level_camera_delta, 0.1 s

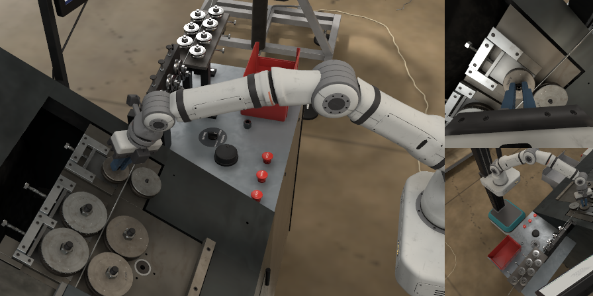R -243 1121 1095, -49 86 12, 77 37 52, 12. Camera 1389, 0 70 72, 100 0 0

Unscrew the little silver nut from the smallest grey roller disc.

R501499500521464495496
